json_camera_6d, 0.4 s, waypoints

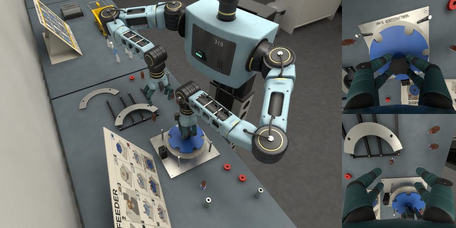R -55 -72 1053, 1 65 76, 91 -32 26, 69, tips 18 -43 131, 19 43 131, -19 43 131, -19 -43 131. L 64 72 979, 2 65 76, 25 73 -63, 25, tips 18 20 131, 19 -21 131, -19 -20 131, -19 22 132. Base. Camera 1753, -2 -65 -76
{"right": {"position": [-0.055, -0.072, 1.053], "rotation": [-0.413, -0.687, 0.598, 0.911, -0.320, 0.261], "gripper": 0.069, "thumb": [0.018, -0.043, 0.131], "index": [0.019, 0.043, 0.131], "middle": [-0.019, 0.043, 0.131], "ring": [-0.019, -0.043, 0.131]}, "left": {"position": [0.064, 0.072, 0.979], "rotation": [0.969, -0.201, 0.143, 0.246, 0.732, -0.635], "gripper": 0.025, "thumb": [0.018, 0.020, 0.131], "index": [0.019, -0.021, 0.131], "middle": [-0.019, -0.020, 0.131], "ring": [-0.019, 0.022, 0.132]}, "base": [0.000, 0.000, 0.000]}

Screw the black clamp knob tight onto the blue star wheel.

{"right": {"position": [-0.055, -0.072, 1.054], "rotation": [-0.413, -0.687, 0.598, 0.911, -0.320, 0.261], "gripper": 0.070, "thumb": [0.018, -0.043, 0.131], "index": [0.019, 0.043, 0.131], "middle": [-0.019, 0.044, 0.131], "ring": [-0.019, -0.044, 0.131]}, "left": {"position": [0.064, 0.071, 0.979], "rotation": [0.969, -0.200, 0.142, 0.244, 0.734, -0.634], "gripper": 0.006, "thumb": [0.018, 0.014, 0.129], "index": [0.019, -0.013, 0.129], "middle": [-0.019, -0.010, 0.129], "ring": [-0.019, 0.015, 0.129]}, "base": [0.000, 0.000, 0.000]}
